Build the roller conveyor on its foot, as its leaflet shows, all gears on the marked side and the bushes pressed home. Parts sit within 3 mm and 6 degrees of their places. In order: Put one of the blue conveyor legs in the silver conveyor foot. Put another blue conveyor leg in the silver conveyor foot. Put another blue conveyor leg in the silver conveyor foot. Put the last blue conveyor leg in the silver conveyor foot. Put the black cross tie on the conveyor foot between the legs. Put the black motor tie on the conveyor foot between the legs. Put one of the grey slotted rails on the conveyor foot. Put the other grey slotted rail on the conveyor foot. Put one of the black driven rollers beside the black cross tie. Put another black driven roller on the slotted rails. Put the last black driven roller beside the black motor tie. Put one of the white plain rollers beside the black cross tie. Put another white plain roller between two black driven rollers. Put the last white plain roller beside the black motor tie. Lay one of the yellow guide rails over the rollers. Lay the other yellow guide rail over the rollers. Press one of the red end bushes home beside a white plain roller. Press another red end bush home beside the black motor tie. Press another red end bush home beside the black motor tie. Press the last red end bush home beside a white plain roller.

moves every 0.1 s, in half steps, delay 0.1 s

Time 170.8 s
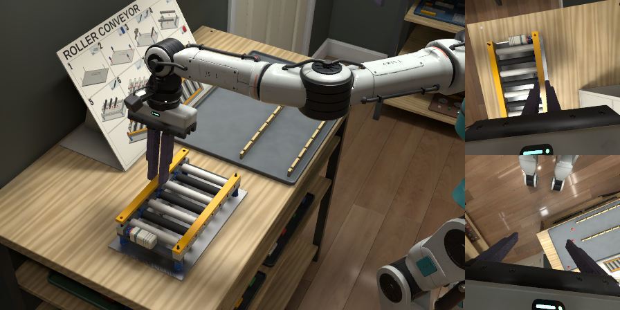C540 R608660598500600500414500449128e681604609 L467710478492599485411500546015e540637458

L500514500
hold
L500500500
hold
L500500500500500500510
hold
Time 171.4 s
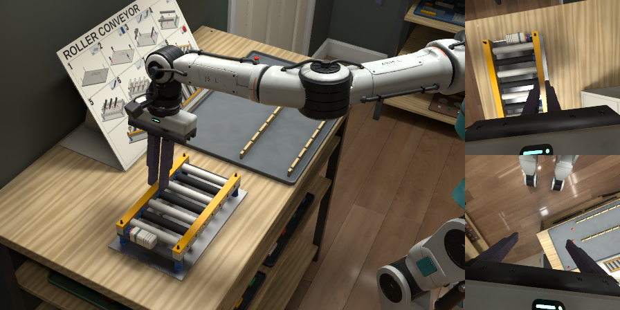C540 R608660598500600500414500449128e681604609 L467713478492599485411500546015e540637458

hold
hold
hold
L500488500
